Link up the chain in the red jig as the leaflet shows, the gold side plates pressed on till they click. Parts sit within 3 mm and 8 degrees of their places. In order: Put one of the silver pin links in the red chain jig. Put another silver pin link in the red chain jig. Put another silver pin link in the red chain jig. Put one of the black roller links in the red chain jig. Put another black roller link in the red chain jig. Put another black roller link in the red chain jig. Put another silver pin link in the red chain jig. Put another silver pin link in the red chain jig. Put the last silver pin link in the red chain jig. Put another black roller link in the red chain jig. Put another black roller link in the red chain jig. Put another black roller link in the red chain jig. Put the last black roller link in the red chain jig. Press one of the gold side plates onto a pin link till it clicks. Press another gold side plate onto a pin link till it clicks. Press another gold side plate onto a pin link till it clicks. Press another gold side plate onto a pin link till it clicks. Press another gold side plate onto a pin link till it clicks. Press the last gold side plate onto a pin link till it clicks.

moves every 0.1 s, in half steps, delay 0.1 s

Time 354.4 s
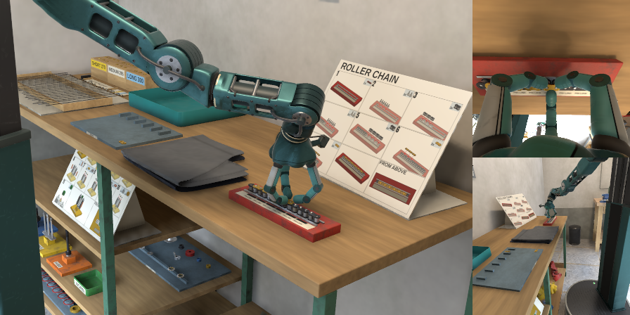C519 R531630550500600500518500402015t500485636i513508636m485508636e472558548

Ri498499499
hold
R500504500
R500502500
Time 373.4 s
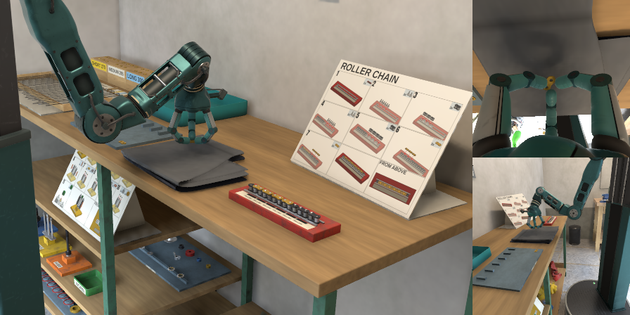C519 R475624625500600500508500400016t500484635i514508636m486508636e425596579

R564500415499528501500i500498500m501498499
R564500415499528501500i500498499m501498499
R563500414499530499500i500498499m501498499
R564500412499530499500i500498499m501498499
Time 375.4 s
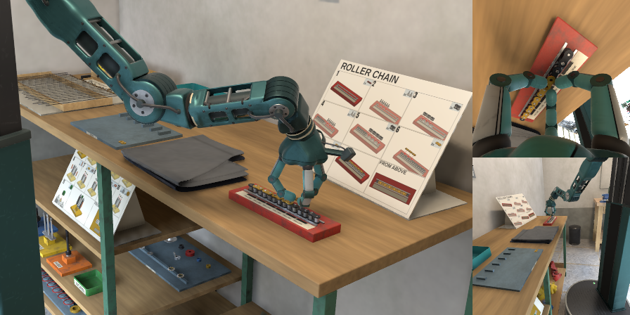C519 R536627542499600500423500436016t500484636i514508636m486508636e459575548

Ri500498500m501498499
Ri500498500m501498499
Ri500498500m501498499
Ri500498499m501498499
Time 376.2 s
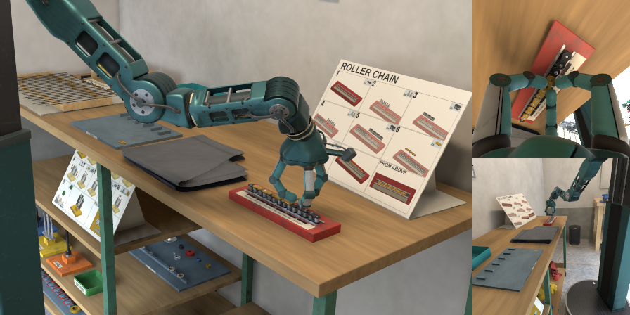C519 R536626541500600500423500436016t500484636i514508636m486508636e459575548

R499502501i500498500m501498499
R494506503500502500500i500498499m501498499
R489510503i500498499m501498499
R490510502i500498499m501498499
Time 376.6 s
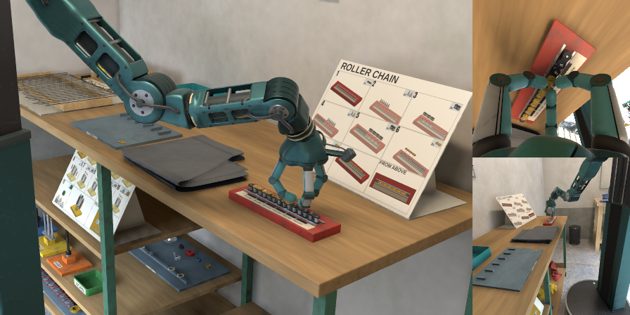C519 R536627542500600500423500437016t500484636i514508636m486508636e459575549

R496510502t500502500i500498500m501498499
Ri500498500m501498499
R500504500t500502499i500498500m501498499
R500504500i500498499m501498499
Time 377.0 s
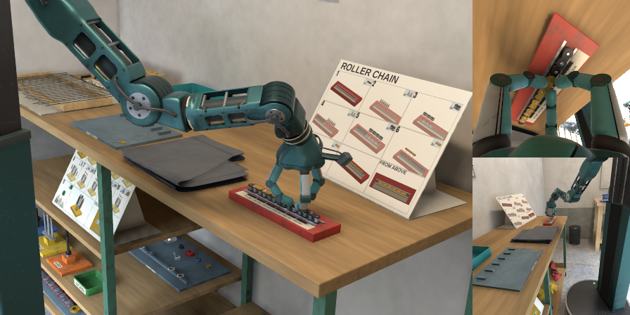C519 R535629542500600500422500437016t500484636i514508636m486508636e458576549

Ri500498499m501498499
Ri500498499m501498499
Ri500498499m501498499
Ri500498500m501498500
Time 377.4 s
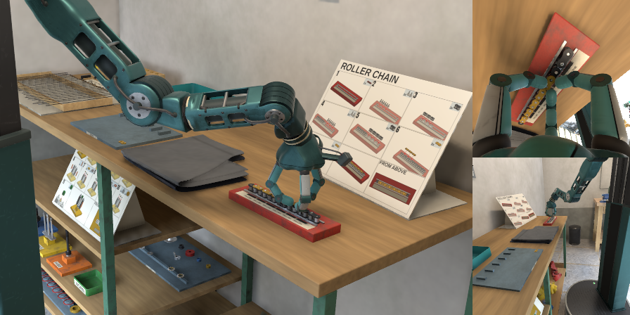C519 R535629542500600500422500437016t500484636i514508636m486508636e458576549

Ri500498500m501498500
Ri500498500m501498500
Ri500498500m501498499
Ri500498499m501498499
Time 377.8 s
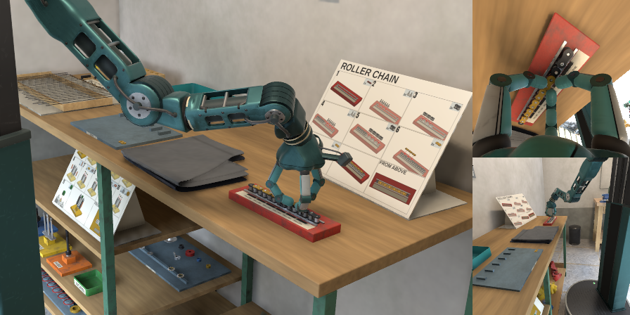C519 R535629542500600500422500437016t500484636i514508636m486508636e458576549

Ri500498499m501498499
Ri500498499m501498499
R497504500i500498500m501498499
R496504499i500498500m501498499
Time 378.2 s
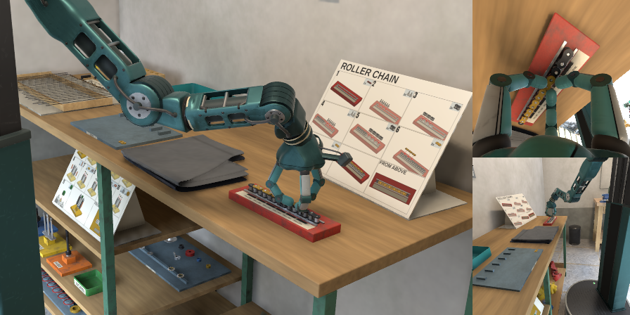C519 R535629542500600500422500437016t500484636i514508636m486508636e458576549

Ri500498500m501498499
R500500503i500498500m501498499
R502500504i500498499m501498499
R503500503i500498499m501498499
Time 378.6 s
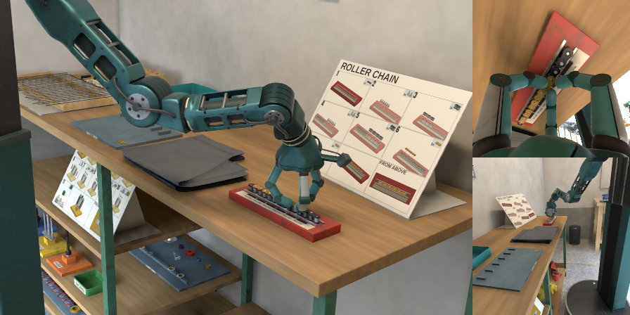C519 R534630542500600500422500437016t500484636i514508636m486508636e457577549

R504500501i500498499m501498499
R504502498i500498500m501498499
R503502497i500498500m501498499
R500502494i500498500m501498500
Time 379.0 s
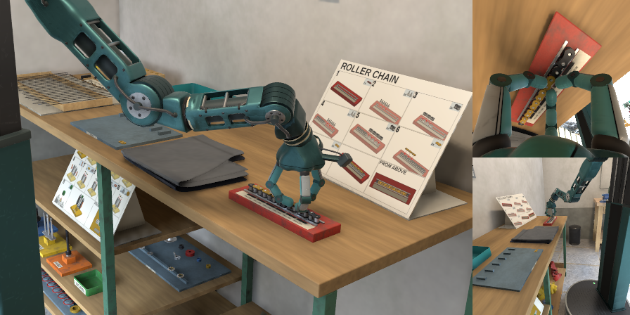C519 R535630542500600500422500437016t500484636i514508635m486508636e458576549

R498502496i500498500m501498500
R497502497i500498500m501498500
R497502500i500498500m501498499
R500502503i500498500m501498499
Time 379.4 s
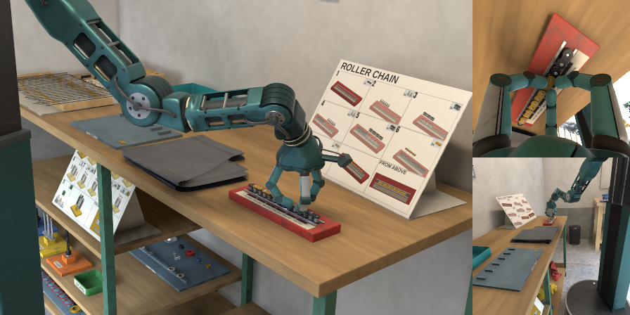C519 R535630542500600500422500437016t500484636i514508636m486508636e457577549

Ri499498499
hold
hold
hold
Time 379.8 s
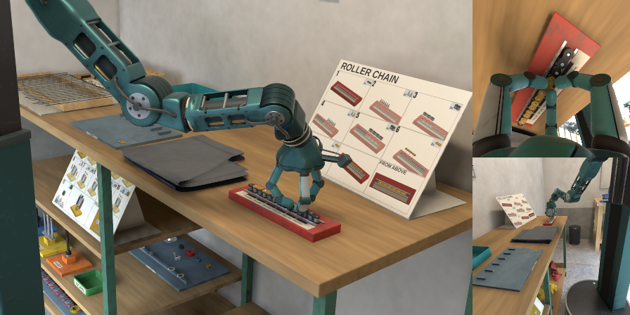C519 R535630542500600500422500437014t500485635i513508636m487507636e458577549

hold
R500502500
R500504500
R500506500
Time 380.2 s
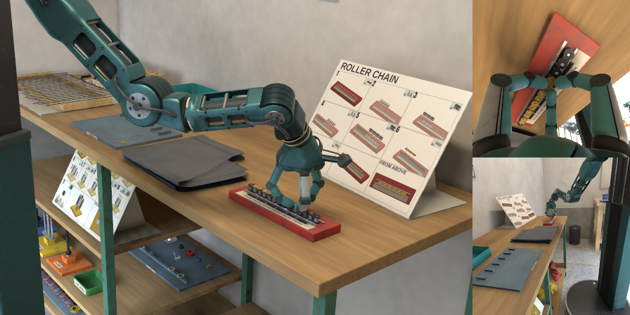C519 R535630542500600500422500437014t500485635i513508636m487507636e458577549

R500510500t500501500m502499499
hold
hold
R500504500
